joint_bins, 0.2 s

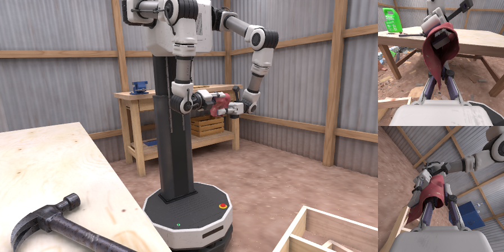R joints 82 -5 94 -95 89 112, 363 3 935, -18 98 1, 55 10 83, 13. L joints 70 -5 94 105 -94 -23, 354 1 870, 18 -98 -1, -98 -18 0, 2. Torso joints 817. Camera 1146 -615 1035, -84 49 -22, 51 86 -6

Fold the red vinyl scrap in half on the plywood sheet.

128 134 127 122 128 129 34 128 128 128 128 128 128 1 128
